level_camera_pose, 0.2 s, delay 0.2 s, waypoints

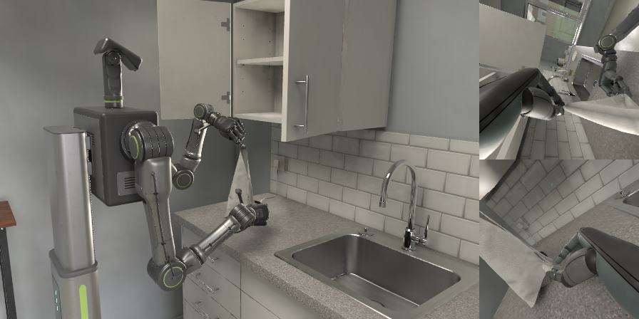R 50 537 1570, -30 34 89, 95 0 32, 6, tips 18 38 148, 18 73 149, 7 52 88, -12 48 79, -25 47 71. L 12 268 1654, 67 74 4, -35 27 90, 0, tips 13 -49 149, 20 -62 150, 8 -53 76, -12 -51 68, -26 -49 61. Camera 1530, 0 20 98, 100 0 0
R513634642470534589595500532006t500500500i500500500m500500500r500500500l500500500 L503567663567574504465527590000t500500500i500500500m500500500r500500500l500500500

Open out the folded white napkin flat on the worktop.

R513634643469535588594500533000t500510500i501490500l501500501 L503567663567574505464526590000t506489497i501510497l501501500
